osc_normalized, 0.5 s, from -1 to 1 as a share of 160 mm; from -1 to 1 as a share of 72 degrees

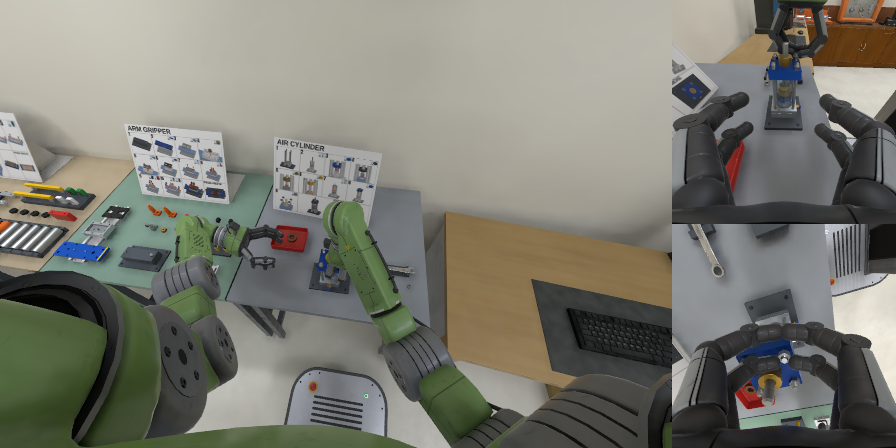R 430 41 151, 0 0 -100, -97 26 0, 0, tips 18 -7 130, 18 5 130, -18 12 130, -18 -12 130. L 461 259 160, 0 -97 -26, -100 0 0, 72, tips 18 44 147, 18 -44 147, -18 -43 147, -18 44 146. Base. Camera 106 13 835, 58 8 -81, 14 -99 0

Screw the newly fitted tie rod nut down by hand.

[-0.065, 0.045, -0.004, 0.000, -0.002, -0.543, 1.00, 0.000, 0.020, -0.014, 0.000, -0.019, -0.014, 0.000, -0.024, -0.014, 0.000, 0.031, -0.014, -0.001, -0.002, 0.001, 0.000, 0.000, 0.000, -0.14, 0.000, 0.000, 0.000, 0.000, 0.000, 0.000, 0.000, 0.000, 0.000, 0.000, 0.000, 0.000, 0.000, 0.000, 0.000]
